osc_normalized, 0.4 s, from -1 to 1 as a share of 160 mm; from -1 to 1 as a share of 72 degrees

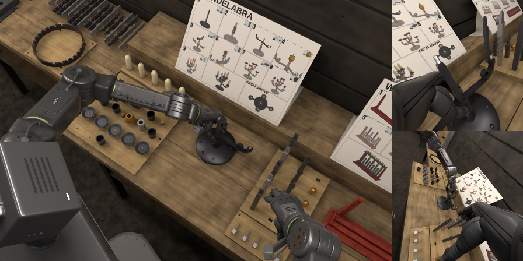R 471 -226 324, 0 0 -100, 44 90 0, 81, tips 13 -10 103, 18 89 104, 3 89 105, -11 90 102, -24 88 86. L 584 116 95, 1 -35 -94, -100 -1 0, 26, tips 13 -19 105, 20 -58 105, 6 -57 105, -8 -36 47, -18 -35 43. Base. Camera 188 -290 1190, 28 37 -89, 80 -59 1

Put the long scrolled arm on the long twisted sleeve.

[0.001, -0.002, -0.001, 0.000, 0.000, 0.000, -1.00, 0.000, 0.000, 0.000, 0.000, 0.000, 0.000, 0.000, 0.000, 0.000, 0.000, 0.000, 0.000, 0.000, 0.000, 0.000, -0.026, 0.251, 0.163, -0.011, 0.001, 0.020, -0.03, -0.001, 0.065, -0.005, 0.000, -0.062, 0.001, 0.001, -0.068, 0.002, 0.001, -0.004, 0.015, -0.002, 0.000, 0.012, 0.000, 0.000, 0.000]
